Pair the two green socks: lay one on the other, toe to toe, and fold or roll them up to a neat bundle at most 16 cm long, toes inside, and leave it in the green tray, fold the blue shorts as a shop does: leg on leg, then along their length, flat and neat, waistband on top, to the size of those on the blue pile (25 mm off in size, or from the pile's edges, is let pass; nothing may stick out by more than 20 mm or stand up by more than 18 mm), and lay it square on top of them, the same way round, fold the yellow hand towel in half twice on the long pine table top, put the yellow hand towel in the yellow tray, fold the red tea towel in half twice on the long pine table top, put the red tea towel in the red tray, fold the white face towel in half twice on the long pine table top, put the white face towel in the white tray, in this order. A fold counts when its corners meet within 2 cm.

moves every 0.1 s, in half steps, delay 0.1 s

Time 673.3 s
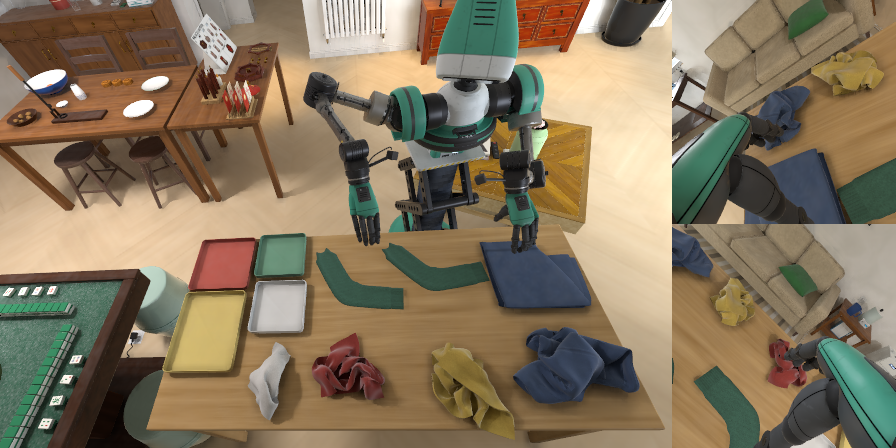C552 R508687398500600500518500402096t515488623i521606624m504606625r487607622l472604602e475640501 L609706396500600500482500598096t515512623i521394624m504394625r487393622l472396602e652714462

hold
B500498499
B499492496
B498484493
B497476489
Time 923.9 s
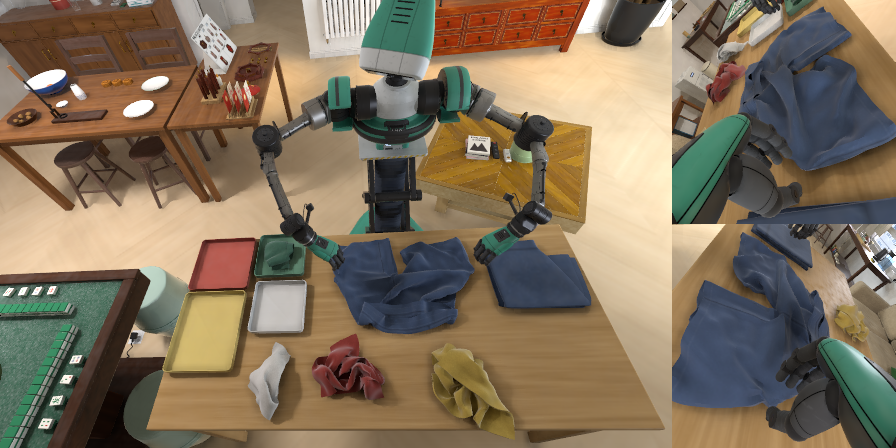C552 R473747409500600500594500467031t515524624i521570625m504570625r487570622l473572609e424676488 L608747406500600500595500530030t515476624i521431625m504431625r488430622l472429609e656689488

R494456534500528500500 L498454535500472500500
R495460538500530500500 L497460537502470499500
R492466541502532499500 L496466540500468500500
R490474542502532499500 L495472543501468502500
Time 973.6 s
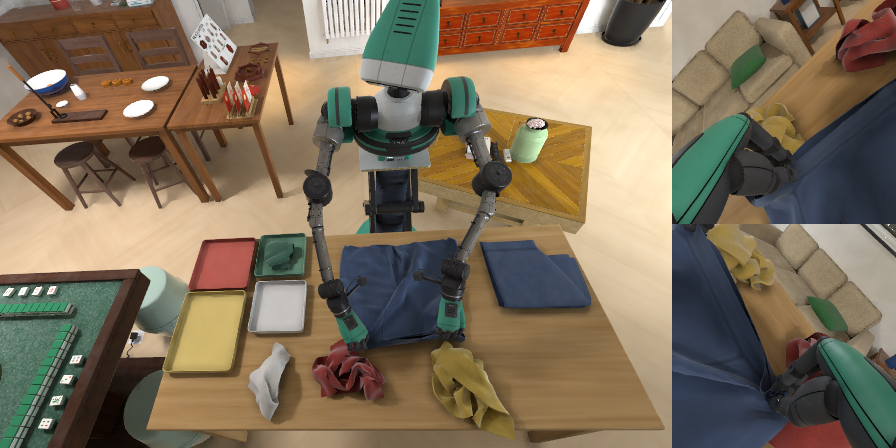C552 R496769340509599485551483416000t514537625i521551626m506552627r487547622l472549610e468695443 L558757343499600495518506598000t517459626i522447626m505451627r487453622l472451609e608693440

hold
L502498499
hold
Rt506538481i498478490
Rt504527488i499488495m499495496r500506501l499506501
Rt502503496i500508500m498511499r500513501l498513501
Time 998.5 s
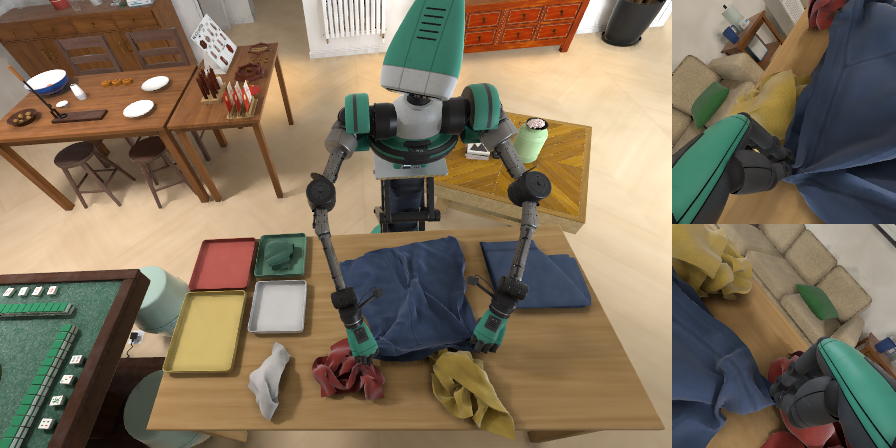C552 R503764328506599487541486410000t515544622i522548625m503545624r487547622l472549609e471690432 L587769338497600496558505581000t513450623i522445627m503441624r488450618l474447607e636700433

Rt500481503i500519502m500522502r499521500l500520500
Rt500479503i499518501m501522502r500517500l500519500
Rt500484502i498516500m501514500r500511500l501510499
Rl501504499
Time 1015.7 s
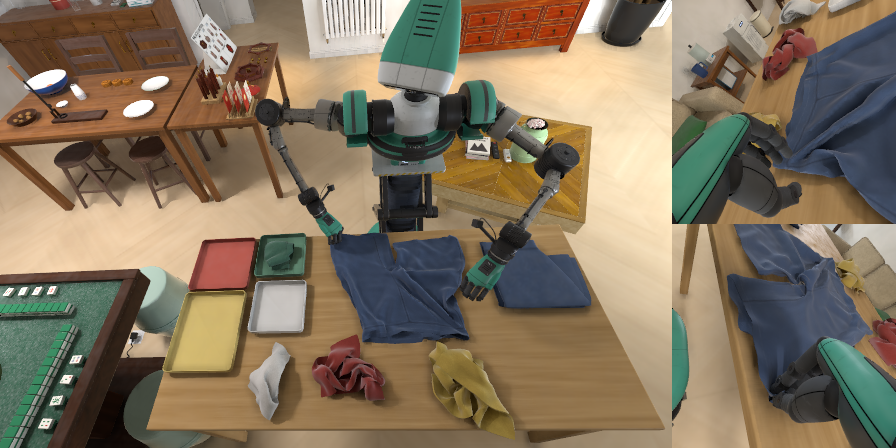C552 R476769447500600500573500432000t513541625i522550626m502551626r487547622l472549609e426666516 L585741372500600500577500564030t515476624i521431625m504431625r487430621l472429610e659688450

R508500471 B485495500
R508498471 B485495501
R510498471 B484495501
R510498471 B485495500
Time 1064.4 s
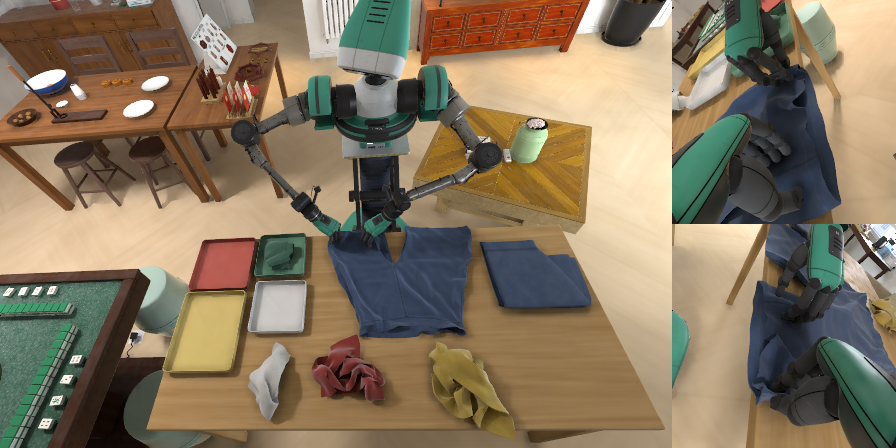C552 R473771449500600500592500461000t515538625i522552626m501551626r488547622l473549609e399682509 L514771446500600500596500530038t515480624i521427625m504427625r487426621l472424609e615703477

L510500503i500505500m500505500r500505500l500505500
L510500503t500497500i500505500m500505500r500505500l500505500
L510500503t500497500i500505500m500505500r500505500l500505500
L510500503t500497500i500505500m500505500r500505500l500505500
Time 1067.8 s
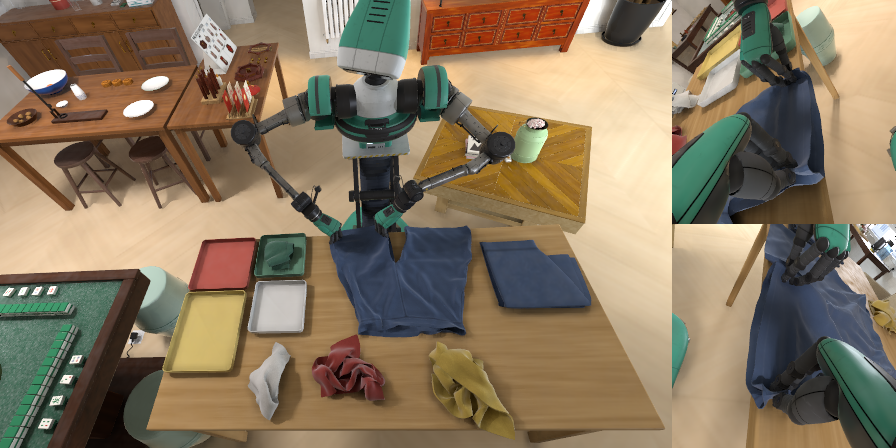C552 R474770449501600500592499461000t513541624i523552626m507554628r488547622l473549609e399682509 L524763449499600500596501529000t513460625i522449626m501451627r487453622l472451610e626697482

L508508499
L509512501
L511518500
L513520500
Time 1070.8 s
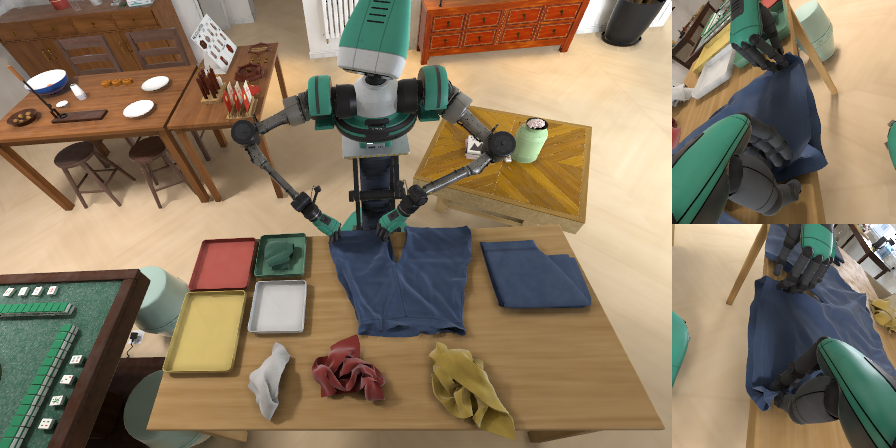C552 R473770449500600500592500461000t512543624i523552626m508555628r488547622l473549609e399682509 L529769449500600500596500530025t515473624i521433625m504433625r488433622l472431609e628698484

L522502500
L527504498
L525500499e516484509
L525500499
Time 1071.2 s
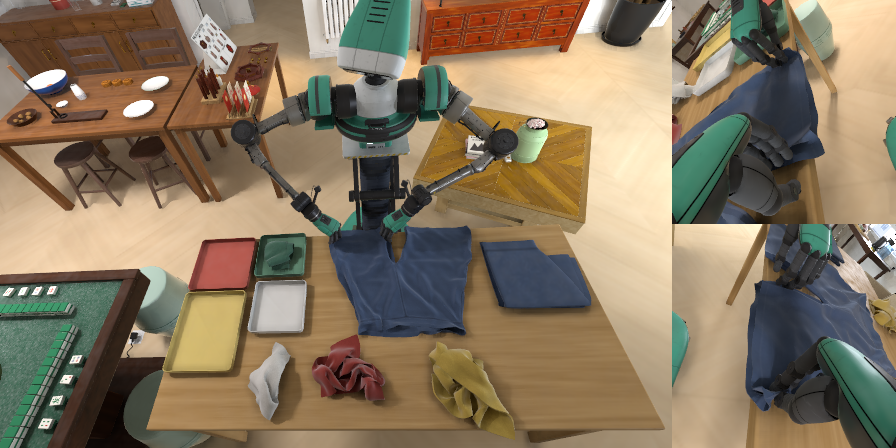C552 R473770449500600500592500461000t512543624i523552626m508555628r488547622l473549609e399682509 L533770449500600500596500530025t515473624i521433625m504434625r488433622l472431609e630697487

L519500499
L513500500
L506500500
hold
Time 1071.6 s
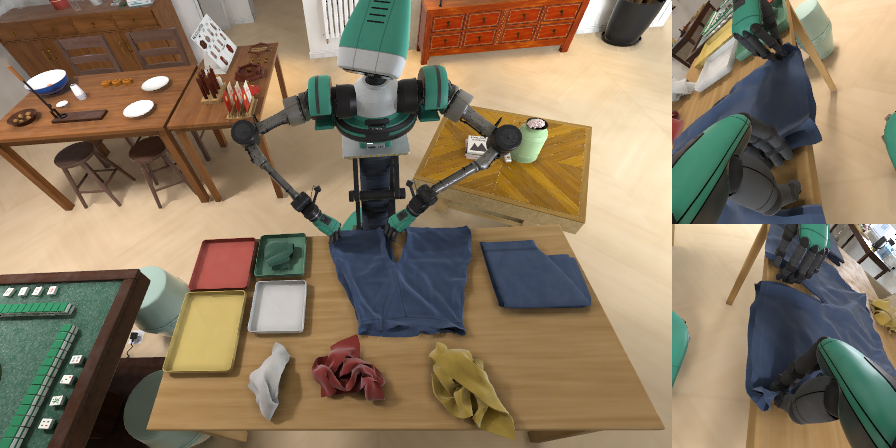C552 R473770449500600500592500461000t512543624i523552626m508555628r488547622l473549609e399682509 L537770449500600500596500530025t515473624i521433625m504434625r488433622l472431609e633695488

hold
hold
L504492499500498500500
L510482498500496500500
L516464496500494500500
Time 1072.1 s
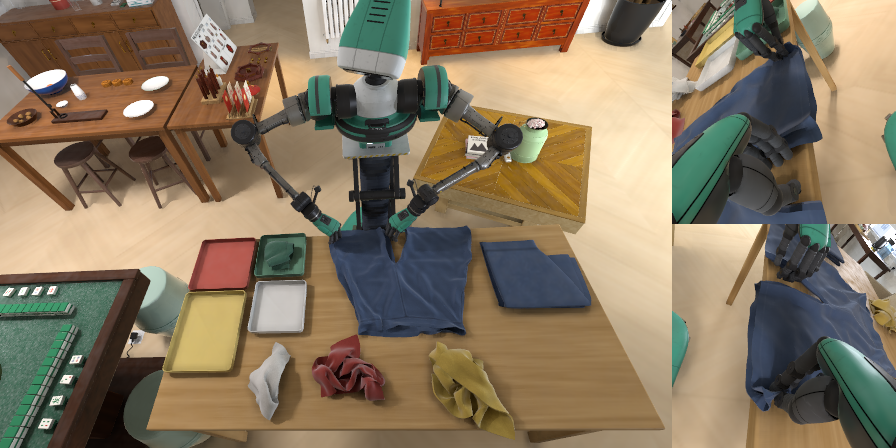C552 R473770449500600500592500461000t512543624i523552626m508555628r488547622l473549609e399682509 L538769449500600500595500530025t515473624i521433625m504434625r488433622l472431609e633694489

L518450491500492500500
L514438480500488500500
L507432467500484500500
L499430451500482500500
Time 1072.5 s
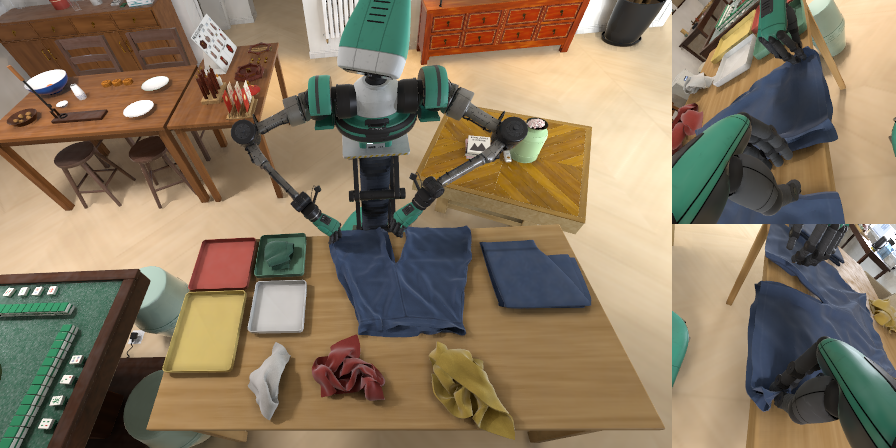C552 R473770449500600500592500461000t512543624i523552626m508555628r488547622l473549609e399682509 L541758446500600500593500537025t515473624i521433625m504434625r488433622l472431609e637690491

L491432437500482500500
L485438426500482500500
L481444422502480499500e471484455
L478456423500480500500e464486454
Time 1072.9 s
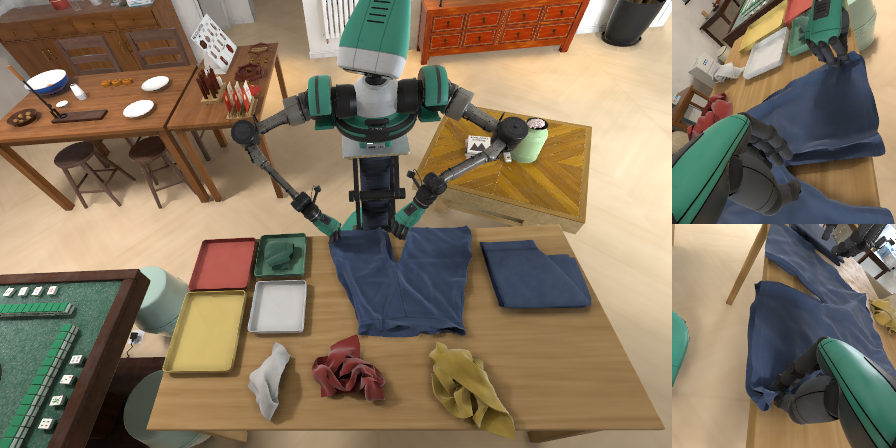C552 R473770449500600500592500461000t512543624i523552626m508555628r488547622l473549609e399682509 L539744432500600500587500550025t515473624i521433625m504434625r488433622l472431609e634687486

L473470427500480500500
L465482428500480500500
L457486431498480501500
L454490438497482499500
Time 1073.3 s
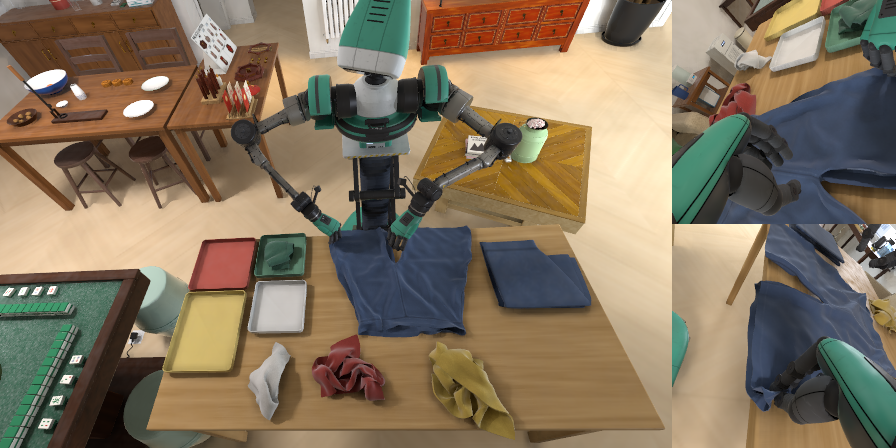C552 R473770449500600500592500461000t512543624i523552626m508555628r488547622l473549609e399681509 L533738416500600501578500562025t515473624i521433625m504434625r488433622l472431609e625686476

L458494450497486499500
L468498465498490501500
L480500480498494501500
L492500490
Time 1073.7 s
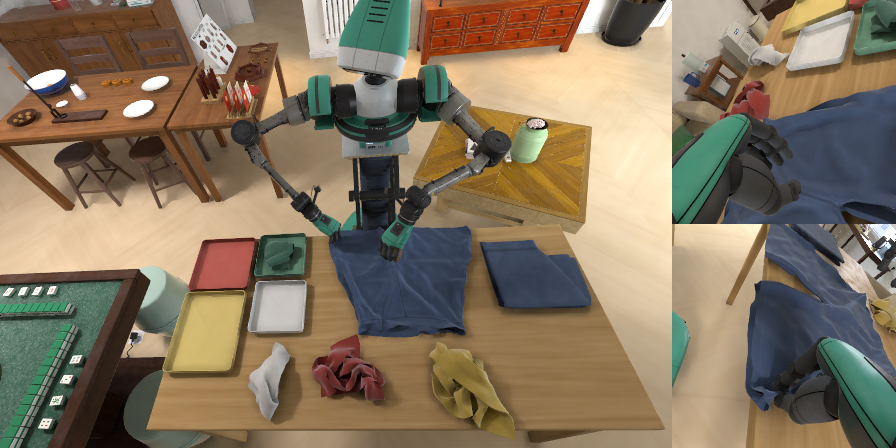C552 R473770449500600500592500461000t512543624i523552626m508555628r488547622l473549609e399681509 L525737407500600500572500569025t515473624i521433625m504434625r488433622l472431609e615686469

hold
L500500500
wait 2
B500501499
R500502500500498500500 B501502497
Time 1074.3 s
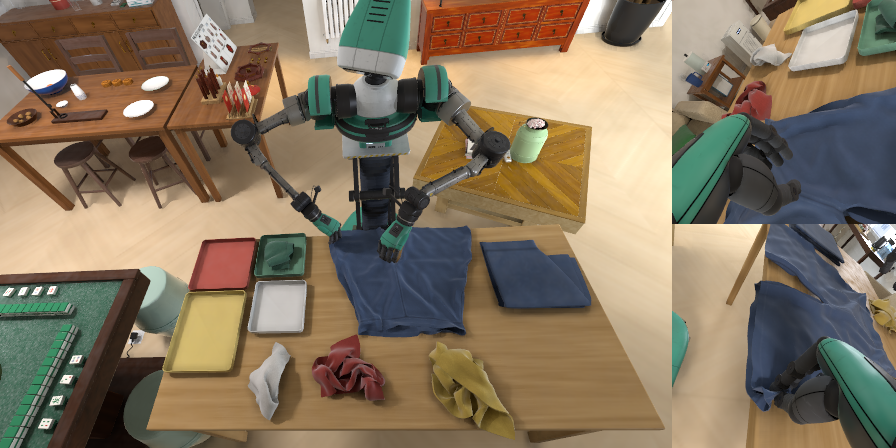C552 R473770449500600500592500461000t512543624i523552626m508555628r488547622l473549609e399681509 L524737406500600500572500569025t515473624i521433625m504434625r488433622l472431609e613687468

R499502498 B501503495
R499502498500496500500 B501504493
R499502498500496500500 B502506491
R499502498501496502500 B502508489
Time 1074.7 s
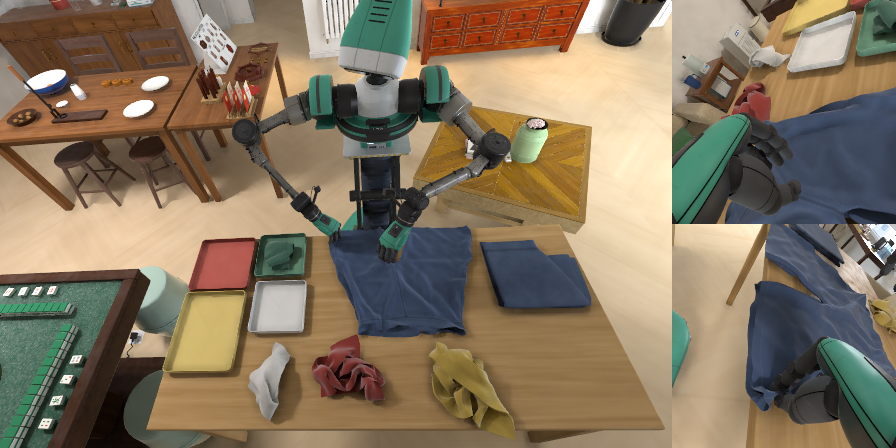C552 R473770449501600500592499461000t512543624i523552626m508555628r488547622l473549609e400681510 L523737405500600500573500568025t515473624i521433625m504434625r488433622l472431609e614687466

R500502496501494502500 B502509487
R500502496500492500500 B503509485
R499502496500492500500 B504510484
R498502494500492500500 B504512482
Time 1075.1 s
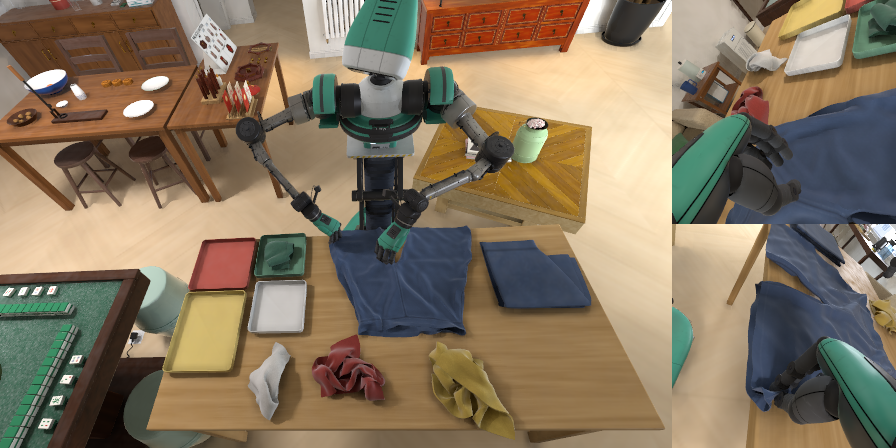C552 R473770449500600500592500462000t512543624i523552626m508555628r488547622l473549609e403682512 L522737404500600500576500565025t515473624i521433625m504434625r488433622l472431609e614687462

R498502494500492500500 B504513480
R500502496500492500500 B504514479
R500502494500492500500 B504514479
R500502494500490500500 B505515478
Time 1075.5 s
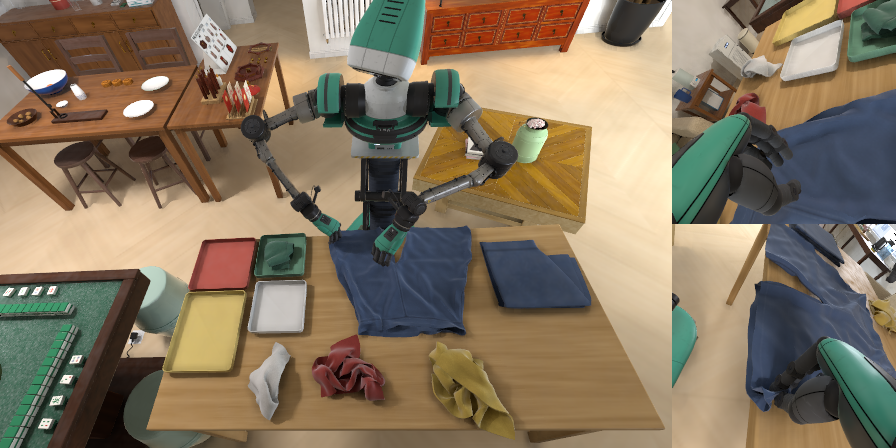C552 R473770449500600499592499461000t512543624i523552626m508555628r488547622l473549609e407682516 L520737403500600500580500561025t515473624i521433625m504434625r488433622l472431609e615687455

R500502494500490500500 B505515476
R499502492501490502500 B505516476
R500502494501490502500 B505516476
R500502494500490500500 B505516475
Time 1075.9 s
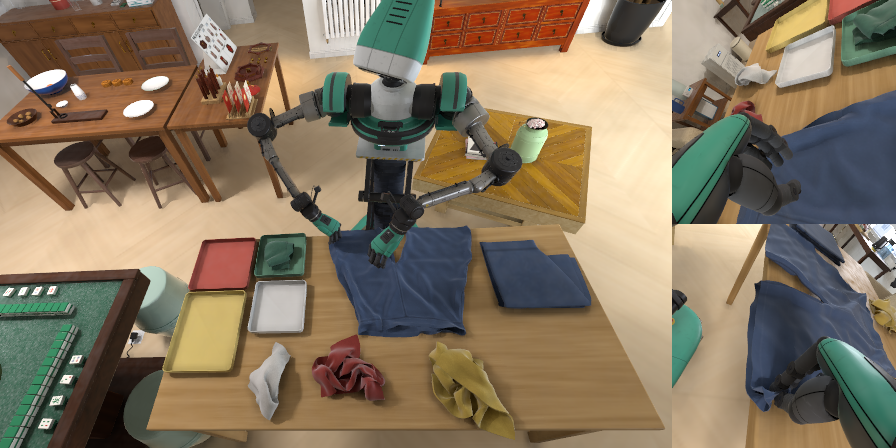C552 R473771449500600500592500461000t512543624i523552626m508555628r488547622l473549609e413683520 L516737401500600500584500555025t515473624i521433625m504434625r488433622l472431609e616687447

R500502494500490500500 B505516475
R498502494500490500500 B505516476
R500502494500490500500 B505515476
R500502494502490499500 B505515476
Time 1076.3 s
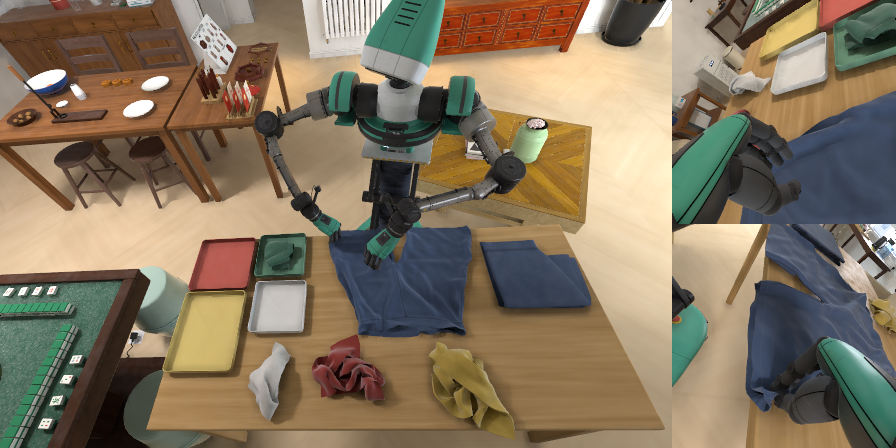C552 R473770449500600499592500461000t512543624i523552626m508555628r488547622l473549609e419684524 L513737400500600500587500549025t515473624i521433625m504434625r488433622l472431609e615687438

R500502494502490499500 B505515477
R500502494500490500500 B504514479
R500502496500492500500 L500500500 B504514480
R499502496500492500500 B504513480
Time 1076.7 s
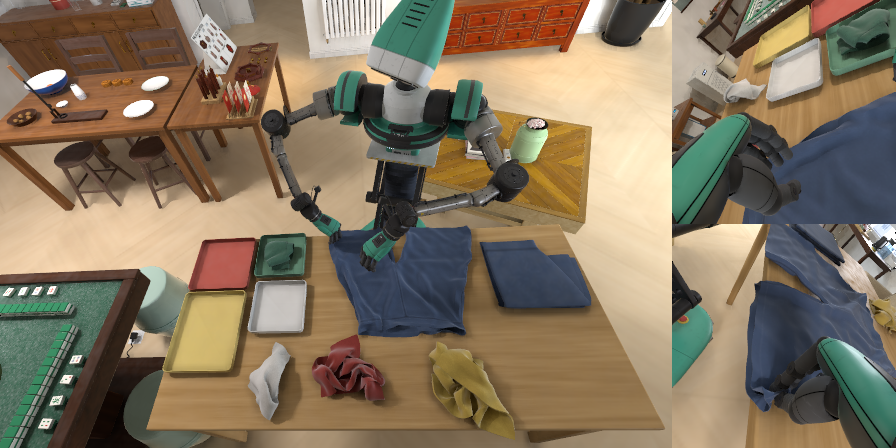C552 R473771449500600500592500461000t512543624i523552626m508555628r488547622l473549609e425685526 L510737398500600500590500543025t515473624i521433625m504434625r488433622l472431609e614687430

R500502496500492500500 B504512481
R500502496500492500500 B503511484
R499502496500494500500 B503510485
R499502498500494500500 B503508487
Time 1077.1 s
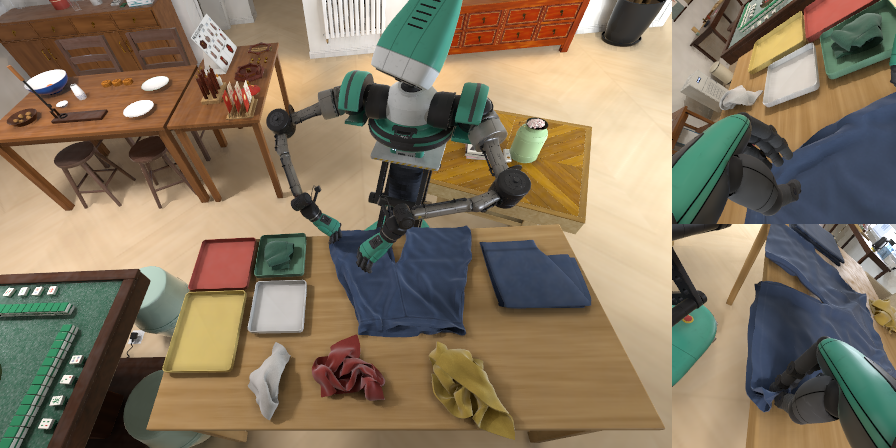C552 R473771449500600500592500461000t512543624i523551626m508555628r488547622l473549609e430686528 L508737398500600500592500538025t515473624i521433625m504434625r488433622l472431609e614687423

R499502498 B502507489
R499502498500496500500 B502506491
B502505492
R500502500500498500500 B501504495
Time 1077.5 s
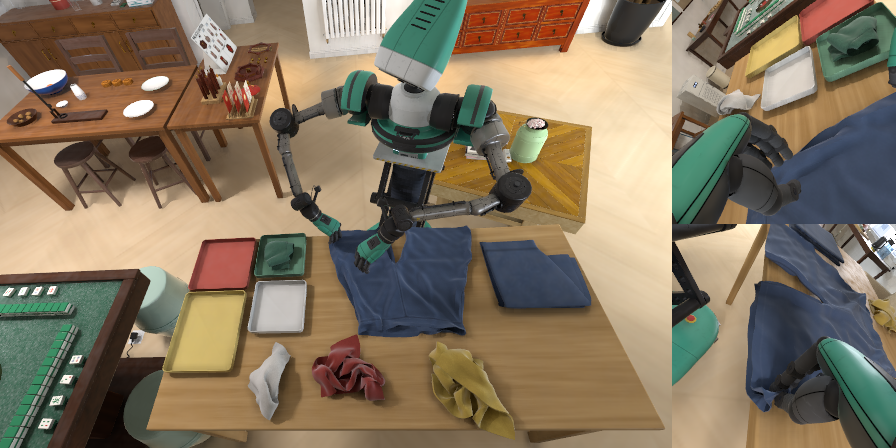C552 R473770449500600499592500461000t512543624i523552626m508555628r488547622l473549609e433686529 L506737397500600500594500535025t515473624i521433625m504434625r488433622l472431609e613687419

B500502497
hold
R500502500
hold
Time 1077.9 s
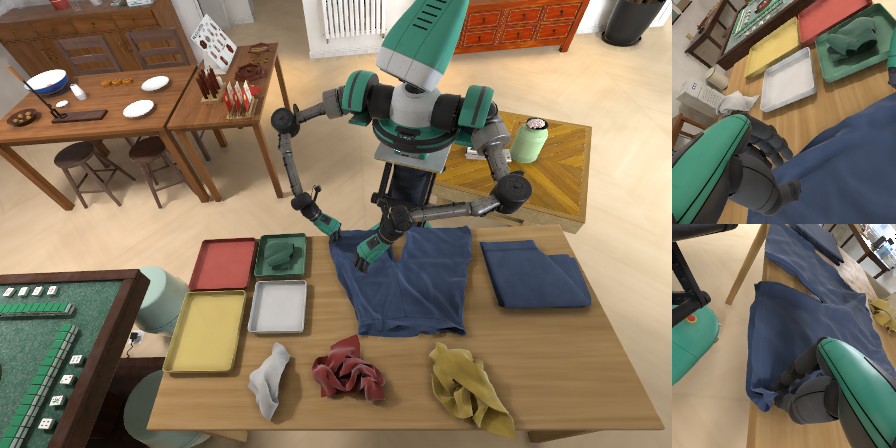C552 R473770450500600499592500461000t512543624i523551626m508555628r488547622l473549609e434686530 L506737397500600500594500534025t515473624i521433625m504434625r488433622l472431609e612687418

hold
R500500500 L498502490t500502500i500498500m500498500r500499499l500498500
L496506478497502499500t500505500i500495500m500495500r500496500l500495500
R500500500 L491514459496504500500
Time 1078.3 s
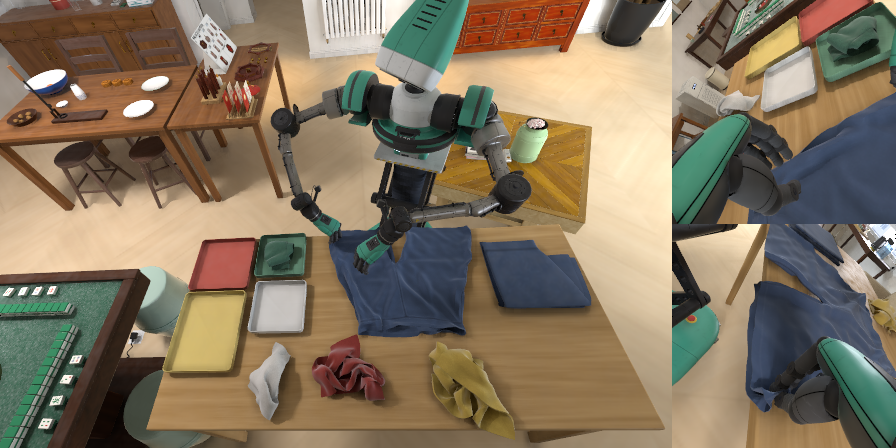C552 R473770449500600500592500461000t512543624i523551626m508555628r488547622l473549609e434686529 L505737396500600500594500534026t515474624i521432625m504433625r488432622l472430609e612687418

L488520440495508498500i500497500
L487526424495508498500
L484532416493510498500
L484538418493510498500
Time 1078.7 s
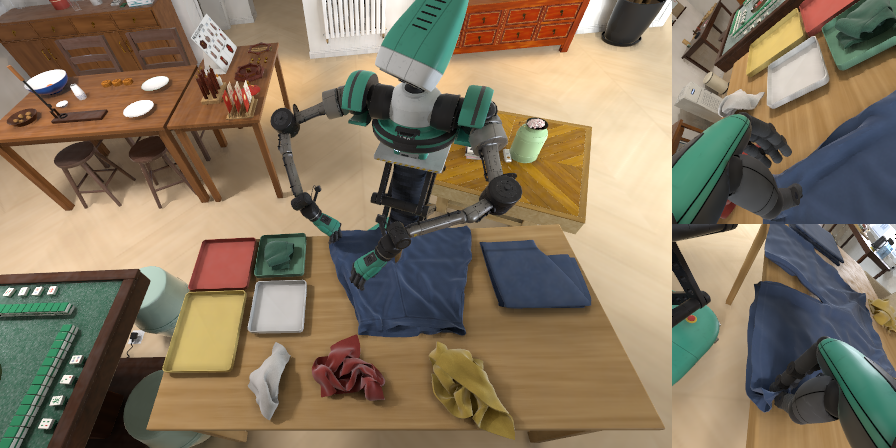C552 R473770449500600500592500461000t512543624i523551626m508555628r488547622l473549609e434686529 L503742382501600496596500529034t515478624i521429625m504429625r488429622l472427609e606688418

L485540425494510500500
L486544433494510500500
L487544441496510500500
L490536457497508499500
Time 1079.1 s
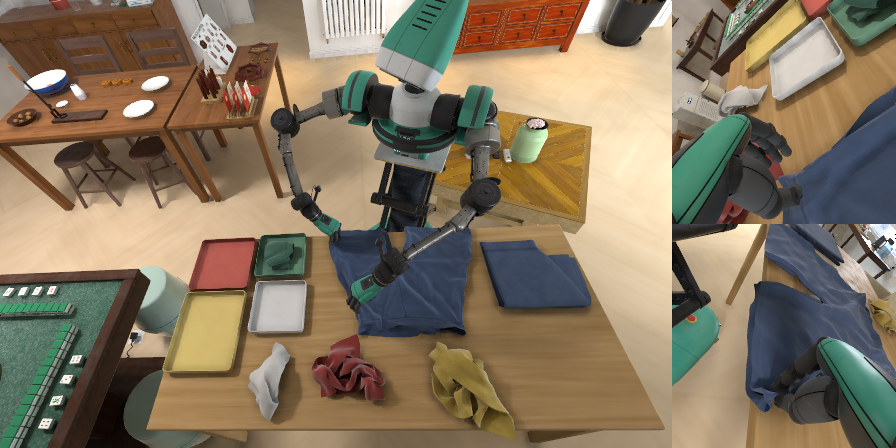C552 R473770449500600500592500461000t512543624i523551626m508555628r488547622l473549609e434686529 L499751367502600493598500521034t515478624i521429625m504429625r488429622l472426609e593691420

L492526473498506501500
L494522479498504501500
L493520475498504501500
L496522482498506501500
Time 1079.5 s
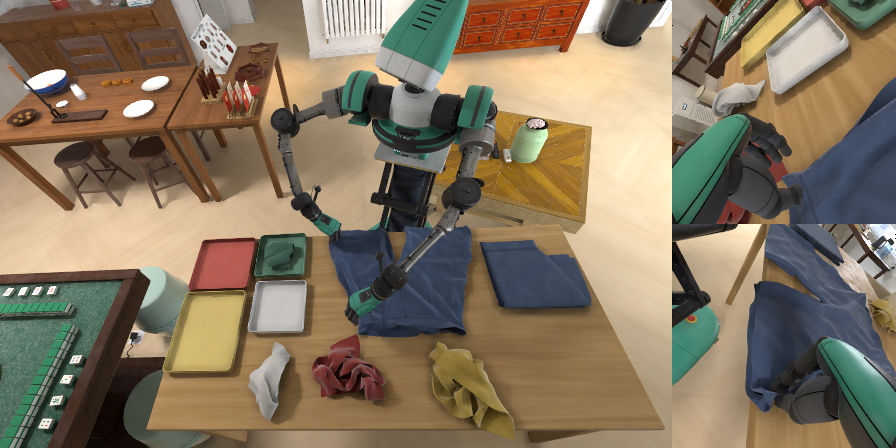C552 R473770449500600500592500461000t512543624i523551626m508555628r488547622l473549609e434686529 L498757360501600492599500517034t515478624i521429625m504429625r488429622l472427609e580692424

L498516494e440484527
L500506500
L500500500
hold
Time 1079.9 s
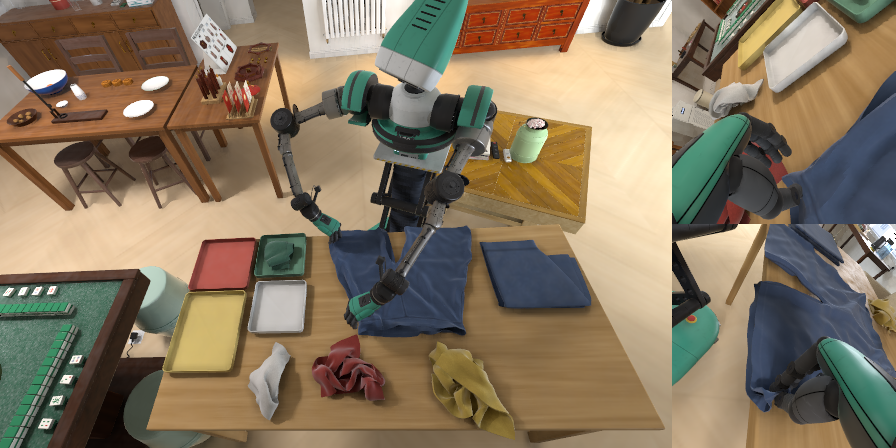C552 R473770449500600500592499461000t512543624i523551626m508555628r488547622l473549609e434686529 L497760359501600492599500514034t515478624i521429625m504429625r488429622l472427609e568689429

hold
hold
L499500498497496499500e516506492
L499504498497490499500e537514484
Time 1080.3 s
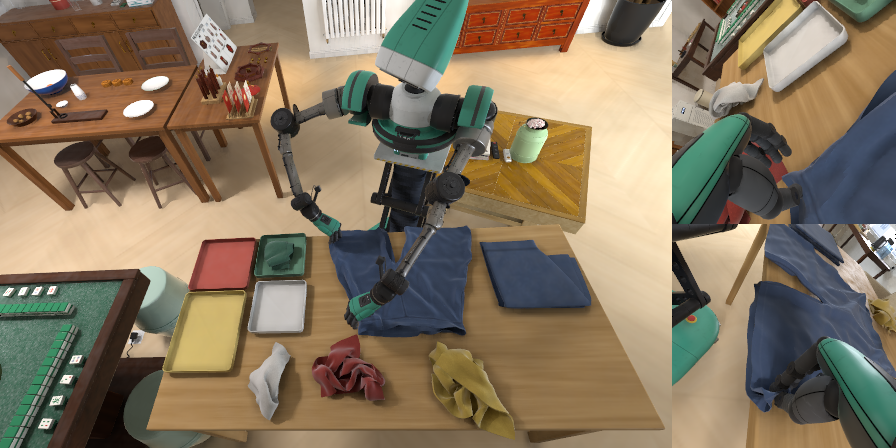C552 R473770449500600500592500461000t512543624i523551626m508555628r488547622l473549609e434686529 L497760359501600491599500515034t515478624i521429625m504429625r488429622l472427609e568689429

L499512498495484498500e545520483
L497518499490480497500e538518488
L495520498489478500500
L497524497491480499500
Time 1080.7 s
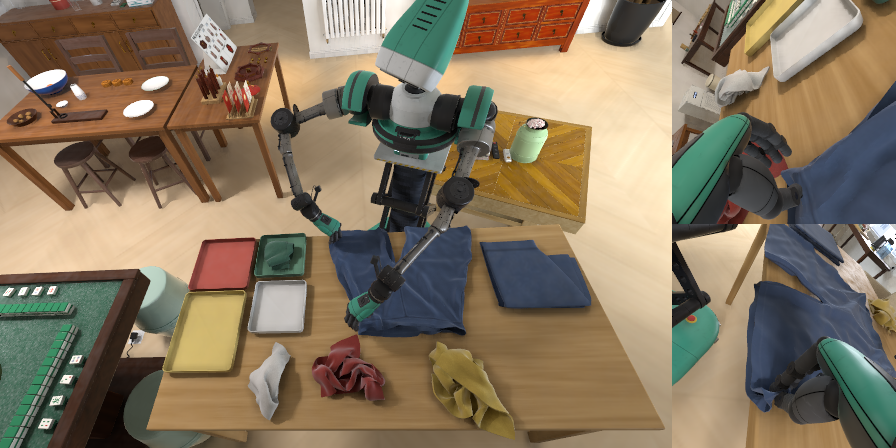C552 R473770449500600500592500461000t512543624i523551626m508555628r488547622l473549609e434686529 L497762358504599486596499527034t515478624i521429625m504429625r488429622l472426609e576693426

L498530501495488498500
L498530501
L499528498
L501524497
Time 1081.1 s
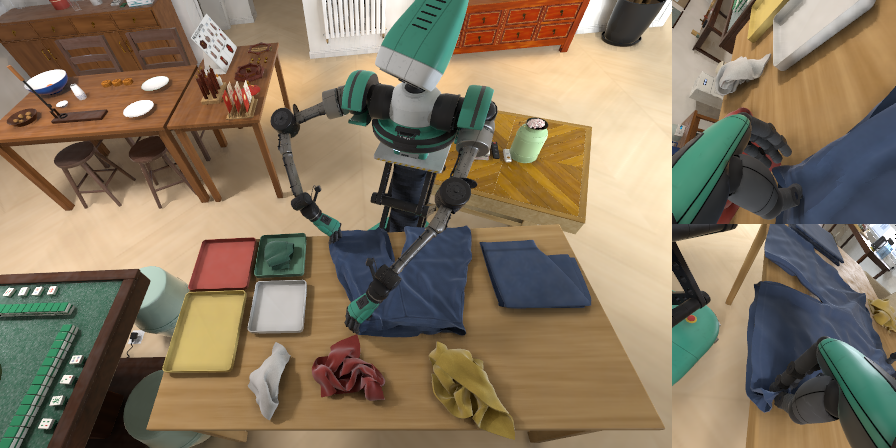C552 R473770449500600500592500461000t512543624i523551626m508555628r488547622l473549609e434686529 L497769358506598484594500534034t515478624i521429625m504429625r488429622l472426609e575695427

L500516500
L500510500
L500504500
hold
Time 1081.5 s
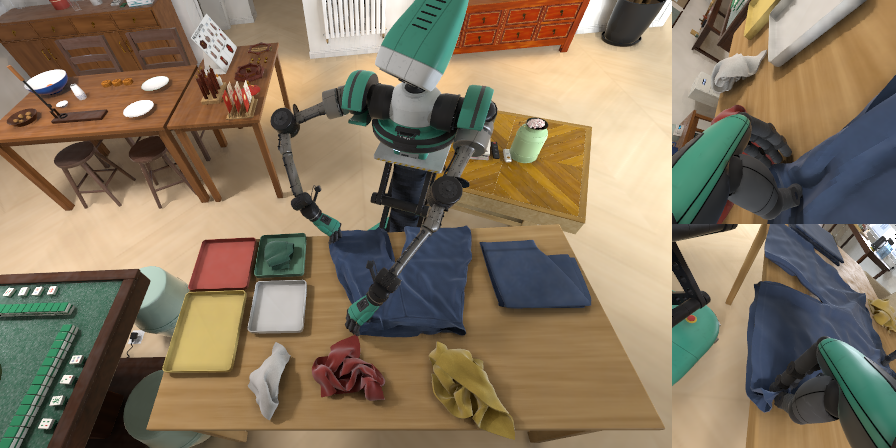C552 R473770449500600500592500461000t512543624i523551626m508555628r488547622l473549609e434686529 L497772357506598484594500534034t515478624i521429625m504429625r488429622l472426609e569696431

hold
Lt500495500i500504500m500505500r500506500l500505500
hold
Lm500505500r500506499l500505500
L503502501t500496500i500504500m500505500r500506499l500505500
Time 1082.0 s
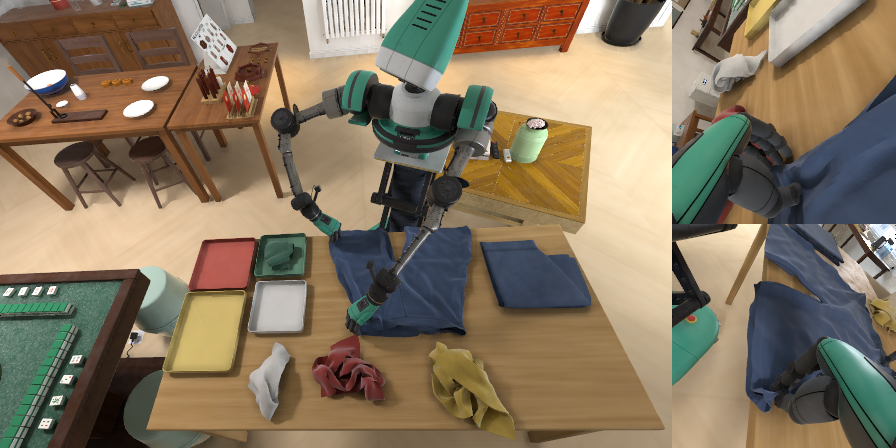C552 R473770449500600500592500461000t512543624i523551626m508555628r488547622l473549609e434686529 L497772357506598484594500534029t515475624i521431625m504432625r488433622l472430609e569695431

L505502502t500496500i500504500m500505500r500506500l500505500
Lt500496500i500504500m500505500l500505500
L505502502t500496500i500504500m500505500r500505500l500505500
L505502502t500496500i500505500m500505500r500506500l500505500
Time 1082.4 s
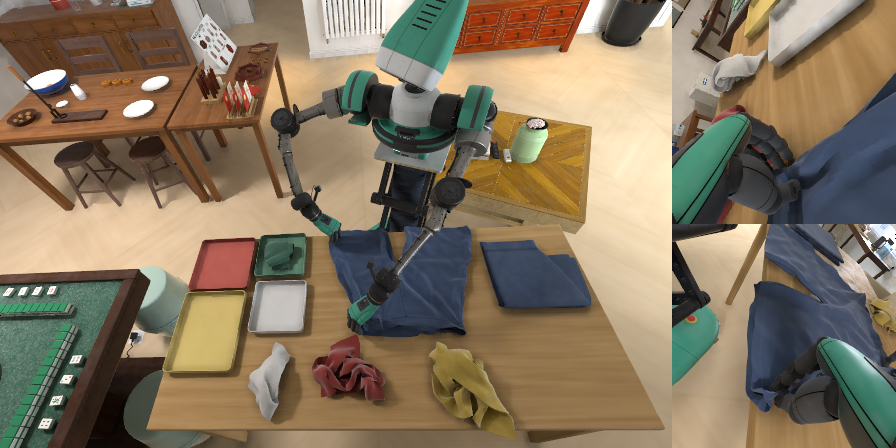C552 R473770449500600500592500461000t512543624i523551626m508555628r488547622l473549609e434686529 L497772358506598483594500534021t515472624i521434625m504438626r488439622l472436609e571696430

L506502500t500495500m500506500r500506500l500505500
L504504500t500495500i500505500m500506500r500505500l501506500
L505504502t500494500i500505500m500506500r500506500l501505500
L505504502t500494500i500505500m500506500r500506500l500505500
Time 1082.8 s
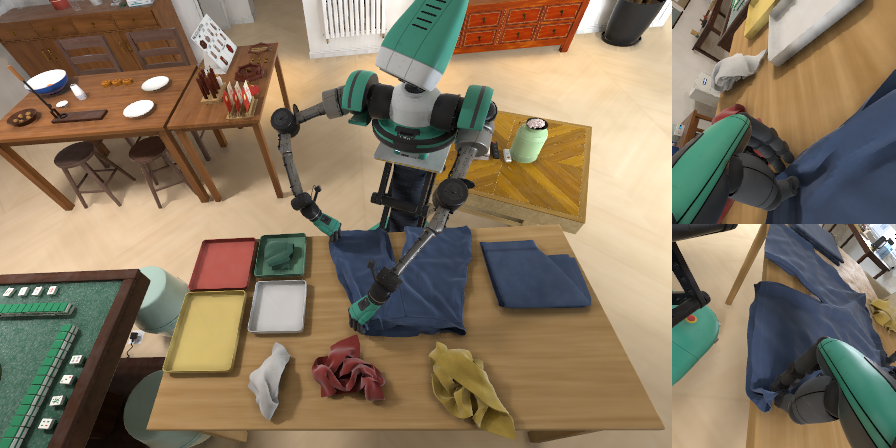C552 R473770449500600500592500461000t512543624i523551626m508555628r488547622l473549609e434686529 L498772358506598483594500534012t515468625i521439625m504444626r488445622l472442609e573696429

Lt500494500i500506500m500506500r500506500l500505500
L504504500t500494499i500506499m500506499l500505500
Lt500493499i500507499m500505499l500505500
Lt500492499i500506499
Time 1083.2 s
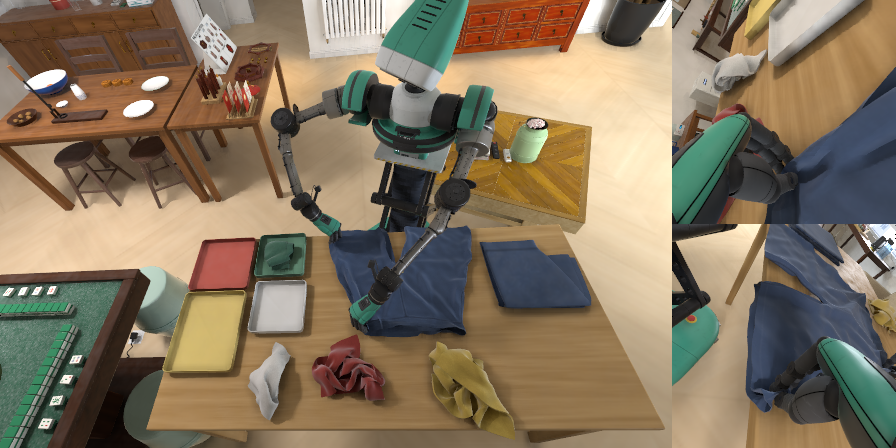C552 R473770449500600499592500461000t512543624i523551626m508555628r488547622l473549609e434686529 L498771358506598483594500534002t515463625i521444626m504449627r488452622l472448609e575697428

Lt500497500i500505500m500503499
Lt500497499i500506499
Li500507498
Lt502481494i499508497m500507497
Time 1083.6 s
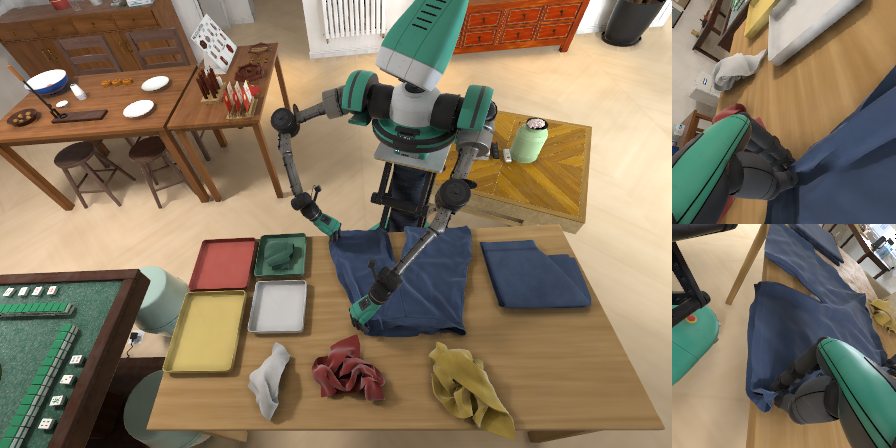C552 R473770449500600499592500461000t512543624i523551626m508555628r488547622l473549609e434686529 L498771358506598483594500534000t515463626i521448626m504449627r488453622l472451609e575697428

Lt504468487i498514494m501510495
Lt505459480i497519491m501513493
Li498520490
Lt505461480
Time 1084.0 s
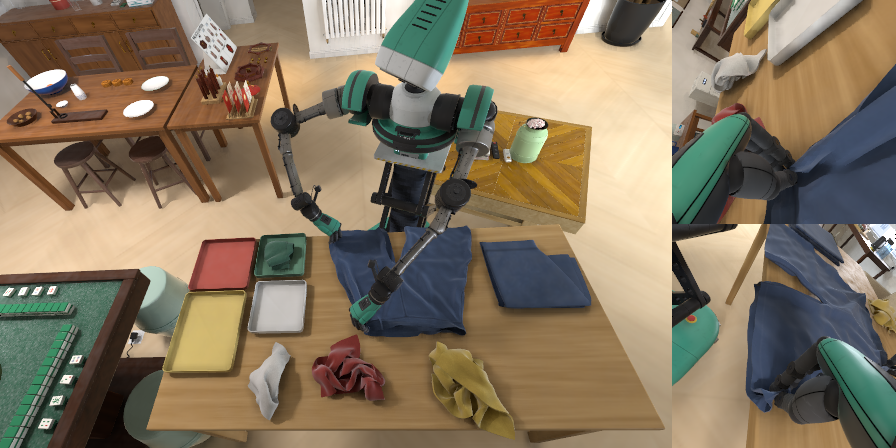C552 R473770449500600499592500461000t512543624i523551626m508555628r488547622l473549609e434686529 L498771358506598483594500534000t515461625i521448626m505450627r488453622l472452609e575697428

R500496500 L502500499
R502490499 L502496499
R504478499502500499500 L502488499
R506466500504498499500 L504478499
